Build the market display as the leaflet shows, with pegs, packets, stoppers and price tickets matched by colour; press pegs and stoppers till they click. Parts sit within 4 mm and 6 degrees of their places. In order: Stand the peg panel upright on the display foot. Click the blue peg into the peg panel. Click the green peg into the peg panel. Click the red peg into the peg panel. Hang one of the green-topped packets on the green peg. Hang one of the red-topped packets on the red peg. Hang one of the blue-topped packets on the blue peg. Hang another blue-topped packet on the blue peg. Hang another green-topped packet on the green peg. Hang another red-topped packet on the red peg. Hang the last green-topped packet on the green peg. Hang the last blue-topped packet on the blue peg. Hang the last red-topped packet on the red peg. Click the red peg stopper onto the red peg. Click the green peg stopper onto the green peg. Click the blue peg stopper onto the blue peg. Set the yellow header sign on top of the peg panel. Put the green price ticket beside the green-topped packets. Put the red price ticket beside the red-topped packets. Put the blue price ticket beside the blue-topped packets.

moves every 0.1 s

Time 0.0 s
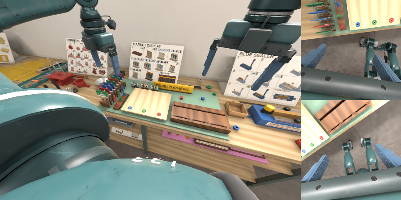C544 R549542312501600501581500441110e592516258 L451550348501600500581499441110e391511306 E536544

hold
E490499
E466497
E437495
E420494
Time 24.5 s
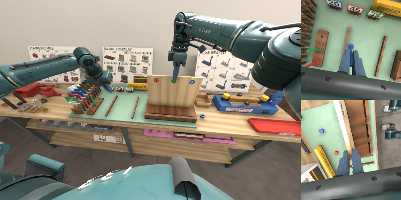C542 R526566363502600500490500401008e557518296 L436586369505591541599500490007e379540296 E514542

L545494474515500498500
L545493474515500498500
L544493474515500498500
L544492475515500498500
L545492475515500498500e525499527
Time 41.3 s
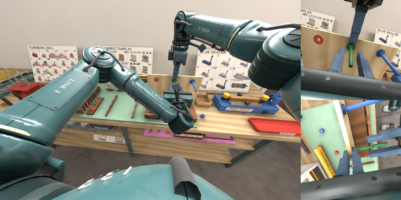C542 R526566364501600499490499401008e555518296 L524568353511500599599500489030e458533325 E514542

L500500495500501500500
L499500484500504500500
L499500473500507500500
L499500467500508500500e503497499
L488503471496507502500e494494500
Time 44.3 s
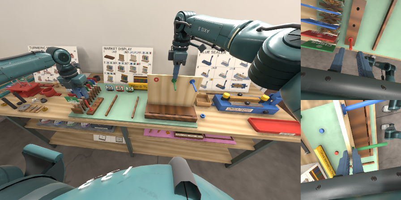C542 R526566364501600499490499401008e555519296 L404590356502600501599499490030e373536287 E514542

L500521501
L499531501
L499532500
L500526500500500500470e503499504
L500518500e502499504
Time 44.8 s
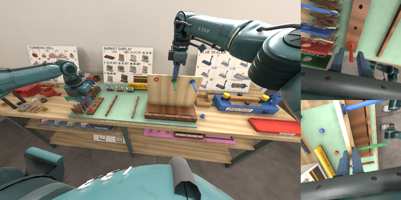C542 R526566364501600499490499401008e556519296 L404604356501600500600499490027e374537288 E514542

L500510501
L500506499500500500500
L500501500
hold
hold
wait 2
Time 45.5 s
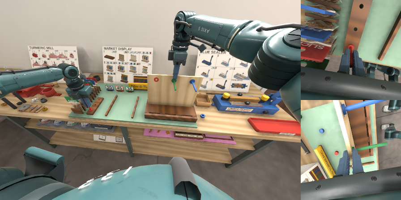C542 R526566364501600499490499401008e555519296 L404607356501600501599499490007e374538288 E514542

L500494500
L501485500
L507473500503500500500
L515466500507500500500
L525467500512501499500
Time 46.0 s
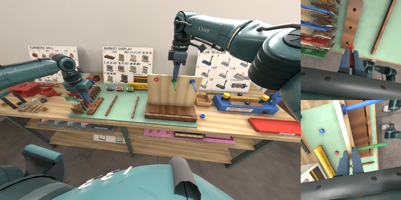C542 R526566364501600499490499401008e556519296 L407596356501600506599499490007e373537286 E514542

L533472500515501498500
L538479500517501497500
L541484499517502496500
L542488498517503496500
L542490497518503496500
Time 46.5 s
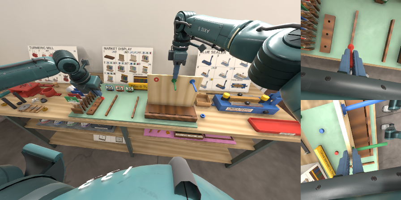C542 R526566364501600499490499401008e555519296 L427585355507593535599498486007e371537283 E514542

L542490497518503496500
L542490497517503496500e505495508
L543490498517503497500e508491514
L543489497518503497500
L542490497518503496500
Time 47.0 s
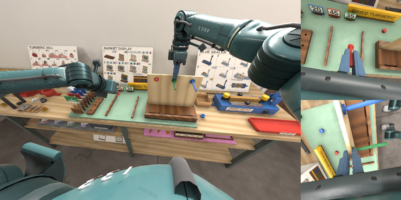C542 R526565364501600499490499401008e555518296 L450579353514576564598498480007e375534289 E514542

L542490497518503496500
L542489496518503496500
L542488496518503496500
L542489496517502497500e533496536
L541490497518501497500e541497538
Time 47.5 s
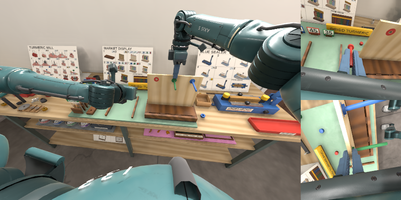C542 R526565364501600499490499401008e555518296 L475573351523547585597499475007e388532305 E514542

L539490497518500497500e545502536
L536490498518498496500e550508533
L533492498517496497500e554510530
L530493499517494497500e554510526
L528495499516493497500e556512520
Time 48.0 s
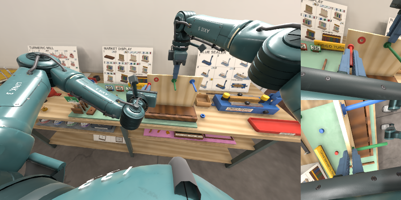C542 R526566364501600499490499401008e555519296 L492570350519519596598501480007e415536322 E514542

L525497498515493497500
L519497498512495498500
L512498499508496499500
L506499500
L502500500501500500500
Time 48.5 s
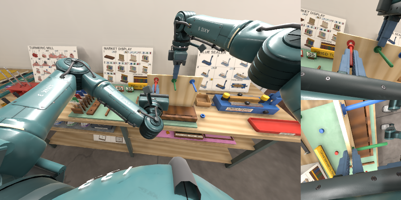C542 R526566364501600499490499401008e555519296 L501569349511500599599500489007e433541327 E514542

hold
hold
hold
L500500502
L500500505
L500500506
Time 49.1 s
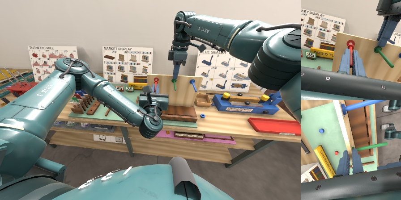C542 R526566364501600499490499401008e555519296 L501569350511500599599500489007e433541327 E514542

L501500506
L501500505
L500500505
L500500505
L501500505
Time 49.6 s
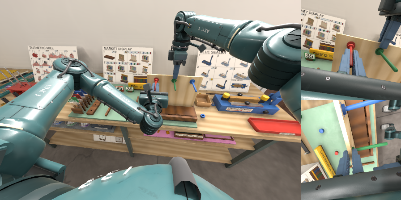C542 R526566364501600499490499401008e556519296 L501569353512500599599500488007e432541327 E514542

L501501506
L501501506
L501501507e499496500
L501501509
L501501510
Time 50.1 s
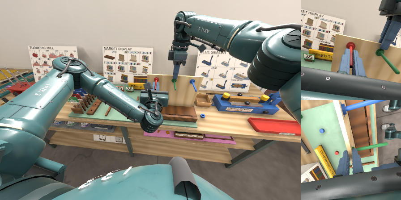C542 R526566364501600499490500401008e555519296 L502569355511499599599500489007e432540327 E514542

L501501509
R500501501500500500500 L500501501
hold
hold
hold
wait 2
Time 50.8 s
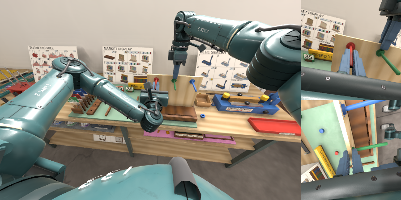C542 R526566364501600499490499401008e555519296 L502569355511499599599500489007e431540327 E514542

R501500501501500500527 L500501501500500500523
hold
hold
R499500500500500500500
hold
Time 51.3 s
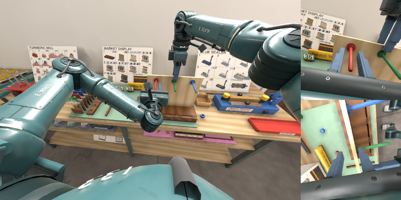C542 R526566364501600500489500401035e555519296 L502569355511499599599500489030e431541327 E514542

hold
hold
hold
R500496500 L500500496
R500487500 L499500486
R501481499 L498500479
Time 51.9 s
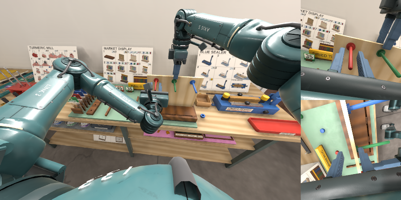C542 R526565364501600499490499401035e554518296 L501569354511499599599500489030e432541327 E514542

R507485495 L498500481
R512492492499500500500 L500501486499501500500e501508500
R515494491 L506502486499502500500e491541497
R514494490499500499500 L501500488500500500500e482575487
R513495490498500499500 L493499491501498500500e483563485
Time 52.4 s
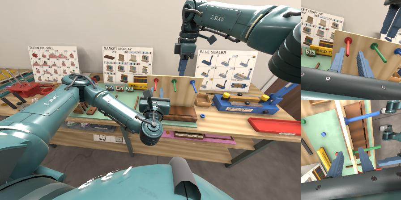C542 R531558361501600499489499401035e562513294 L502569344513501599599500487030e429559324 E514542

R513494490 L492499491e492531490
R522492483499500500500 L490512495496501503500e485520490
R535489473499500499500 L481533504489503508500e465517485
R541488465499500500500 L467539512483503510500e449503483
R541491461 L454530517480499508540e444489482
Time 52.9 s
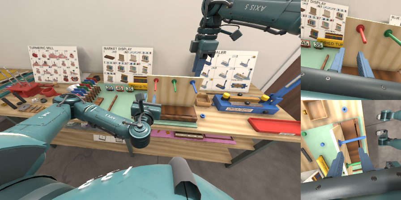C542 R546553348503600497489497401035e581507285 L492579344514516598599508485030e415570317 E514542

R541492459 L446518520480495505540e443480479
R540493457500500500500 L442511519481493503540e444475475
R539493456 L439504516482493501540e446470469
R538494457501500500500 L438500513483493500537
R538494457 L439498511483493500500
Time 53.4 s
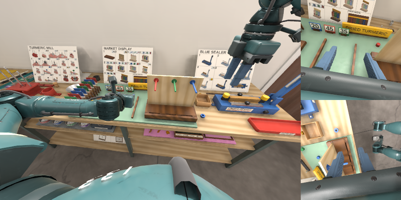C542 R568550326502600498490499401035e607505264 L461584354502549587599508493069e385556302 E514542

R538494456500500501500 L439498509484494500500
R538494456500500501500e529510454 L438497507485495499500
R538493457e525512454 L438496506486495499500
R538493458e521516457 L439496504487497499500
R538494460e518519459 L440497502488498499500
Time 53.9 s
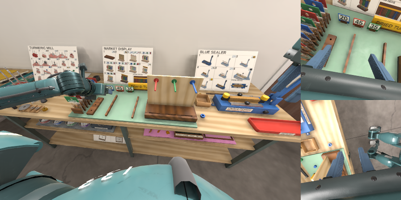C542 R588546302501600500490500401035e622512239 L427582357496571570600506499088e369543277 E514542

R532494467e512516467 L439498500488500498500
R523495476 L438500498488501498500
R513497487 L439503497489503498500
R506499496 L442506495491505498500
L452507494493506498500
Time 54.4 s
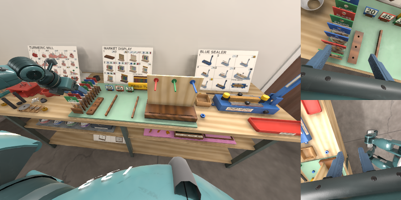C542 R599544291501600500490500401035e626518229 L395583356502584555600501495088e364537258 E514542

R500500500 L465507494495505498500
L481505496497504499500
L493503498
L499501500
hold
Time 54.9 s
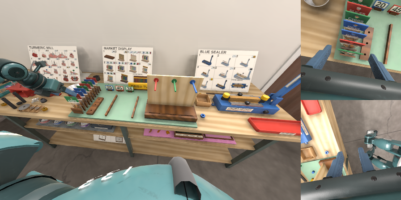C542 R599544291501600499490499401035e626518229 L385585355506586550599499489088e364536255 E514542

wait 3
R501500500
hold
hold
L500502500
L500510502
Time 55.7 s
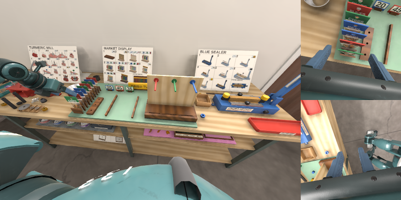C542 R599544291501600499490499401035e626518229 L385585355506586550599499489088e364536255 E514542

L500518504
R500500500 L501521505
L501518505
L500513503499500500500
L500508501499500500474
